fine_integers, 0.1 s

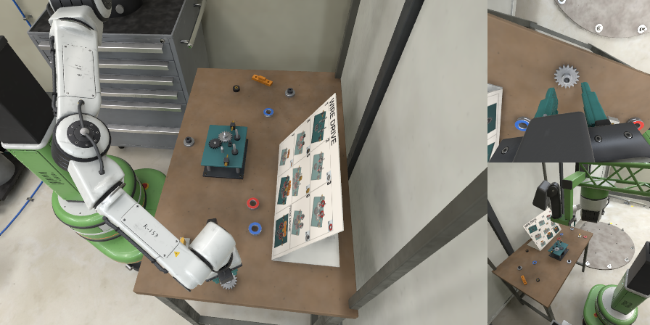R 663 -476 61, 0 0 -100, -89 -47 0, 40. Base. Camera 781 -702 935, -9 55 -83, 100 7 -6
66331,-47590,6135,-26870,16234,27,4010,0,0,0

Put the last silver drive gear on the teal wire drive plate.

66353,-47856,6010,-26851,16342,-39,4010,1,0,-4
